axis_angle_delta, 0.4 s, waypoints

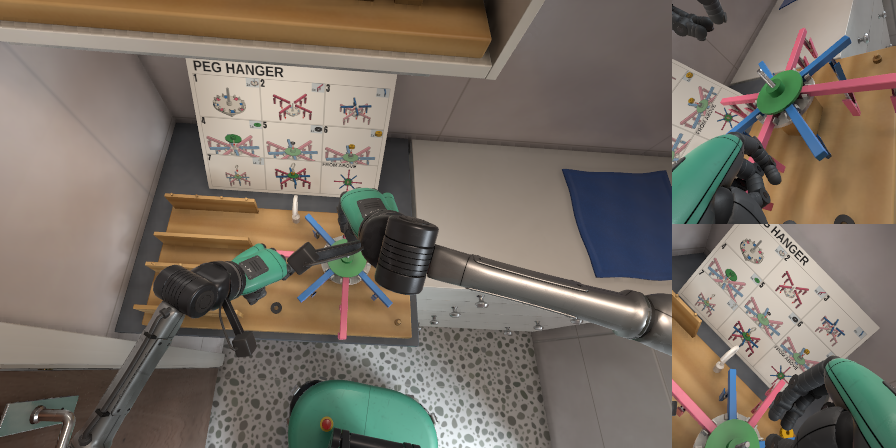R 464 200 242, -1 0 -100, 94 35 -1, 10, tips 15 34 124, 24 59 125, 7 59 125, -10 40 66, -21 39 59. L 383 325 105, -2 0 -100, -77 63 1, 21, tips 17 -21 107, 17 -72 107, 6 -44 74, -10 -40 66, -22 -39 59. Base. Camera 256 215 747, 40 2 -92, 18 -98 6

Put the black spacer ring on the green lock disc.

right gripper: 0.9; thumb: 0.0 0.0 0.0; index: 0.0 0.0 0.0; middle: 0.0 0.0 0.0; ring: 0.0 0.0 0.0; little: 0.0 0.0 0.0
left position: -2.9 -0.6 -6.6; rotation: 0.01 -0.03 1.00 21.2; gripper: 2.1; thumb: 0.1 0.0 -0.1; index: 0.0 0.0 0.0; middle: 0.0 0.0 0.0; ring: 0.0 0.0 0.0; little: 0.0 0.0 0.0
base: 0.0 0.0 0.0
